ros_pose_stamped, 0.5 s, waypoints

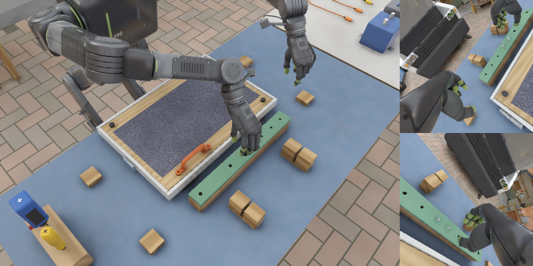R 630 -23 126, 0 -26 -97, 100 2 -1, 34, tips 15 22 125, 21 72 126, 4 71 125, -12 72 122, -27 74 110. L 583 287 153, 0 0 -100, -91 42 0, 28, tips 15 -17 124, 15 -76 125, 7 -44 74, -10 -40 66, -22 -39 60. Base. Camera 925 -498 904, -42 43 -80, 71 70 0
right_pose: {position: {x: 0.6296, y: -0.0229, z: 0.1265}, orientation: {x: 0.695, y: 0.707, z: -0.095, w: 0.091}}
right_gripper: {position: 0.0344}
right_thumb: {thumb_x: 0.0155, thumb_y: 0.0221, thumb_z: 0.1247}
right_index: {index_x: 0.0209, index_y: 0.0717, index_z: 0.1259}
right_middle: {middle_x: 0.0043, middle_y: 0.0712, middle_z: 0.1254}
right_ring: {ring_x: -0.0124, ring_y: 0.0721, ring_z: 0.1218}
right_little: {little_x: -0.0272, little_y: 0.0740, little_z: 0.1095}
left_pose: {position: {x: 0.5828, y: 0.2866, z: 0.1529}, orientation: {x: 0.538, y: -0.843, z: 0.001, w: 0.000}}
left_gripper: {position: 0.0282}
left_thumb: {thumb_x: 0.0146, thumb_y: -0.0168, thumb_z: 0.1241}
left_index: {index_x: 0.0151, index_y: -0.0764, index_z: 0.1251}
left_middle: {middle_x: 0.0065, middle_y: -0.0436, middle_z: 0.0742}
left_ring: {ring_x: -0.0097, ring_y: -0.0403, ring_z: 0.0658}
left_little: {little_x: -0.0215, little_y: -0.0394, little_z: 0.0595}
base: {forward: 0.0000, left: 0.0000, turn_left: 0.000}

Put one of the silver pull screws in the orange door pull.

right_pose: {position: {x: 0.6352, y: -0.0164, z: 0.1242}, orientation: {x: 0.699, y: 0.701, z: -0.098, w: 0.099}}
right_gripper: {position: 0.0342}
right_thumb: {thumb_x: 0.0154, thumb_y: 0.0222, thumb_z: 0.1247}
right_index: {index_x: 0.0208, index_y: 0.0720, index_z: 0.1259}
right_middle: {middle_x: 0.0043, middle_y: 0.0717, middle_z: 0.1254}
right_little: {little_x: -0.0273, little_y: 0.0741, little_z: 0.1095}
left_pose: {position: {x: 0.5828, y: 0.2858, z: 0.1528}, orientation: {x: 0.537, y: -0.843, z: 0.002, w: 0.001}}
left_gripper: {position: 0.0279}
left_thumb: {thumb_x: 0.0147, thumb_y: -0.0168, thumb_z: 0.1241}
left_middle: {middle_x: 0.0065, middle_y: -0.0436, middle_z: 0.0743}
left_ring: {ring_x: -0.0097, ring_y: -0.0403, ring_z: 0.0654}
left_little: {little_x: -0.0215, little_y: -0.0394, little_z: 0.0593}
